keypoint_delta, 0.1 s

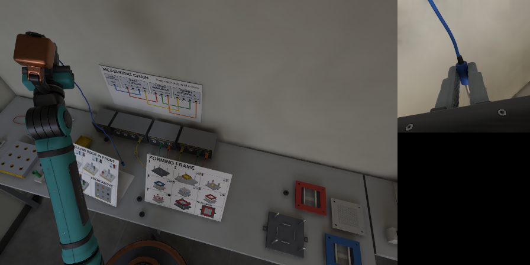R -412 414 569, -19 -29 94, -96 -14 -24, 14. Base. Camera 1268, 1 82 57, 100 -1 0

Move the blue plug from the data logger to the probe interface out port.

R524499500502499499527503508 B500500500
